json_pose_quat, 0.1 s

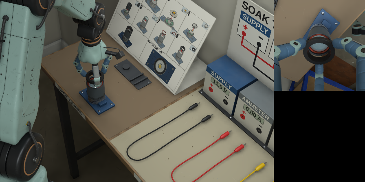R 412 -95 119, 0 -1 -100, -77 63 0, 54, tips 0 -35 146, 30 17 146, -31 18 146. Base. Camera -595 -373 1169, 67 9 -73, 14 -99 0
{"arm": {"position": [0.412, -0.095, 0.119], "rotation": [0.001, 0.428, -0.904, 0.003], "gripper": 0.054, "thumb": [0.000, -0.035, 0.146], "index": [0.030, 0.017, 0.146], "middle": [-0.031, 0.018, 0.146]}, "base": [0.000, 0.000, 0.000]}

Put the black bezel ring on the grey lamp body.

{"arm": {"position": [0.412, -0.094, 0.117], "rotation": [-0.001, 0.427, -0.904, 0.002], "gripper": 0.040, "thumb": [0.000, -0.028, 0.144], "index": [0.021, 0.012, 0.143], "middle": [-0.022, 0.013, 0.144]}}
